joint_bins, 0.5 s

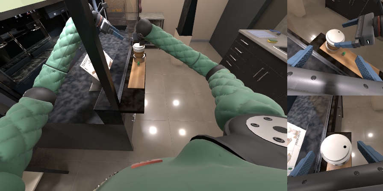R joints 59 46 -48 112 -145 89 54, 880 -283 1235, 73 -11 -68, -14 -99 0, 110. L joints 68 11 -44 80 -95 81 -33, 899 -149 1306, 2 -77 -64, -100 -3 0, 110. Torso joints 818. Base. Camera 140 -32 1572, 59 -23 -77, -36 -93 0

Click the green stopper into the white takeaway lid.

105 144 124 168 119 122 145 161 128 128 128 127 128 128 128 255 128 128 128 128
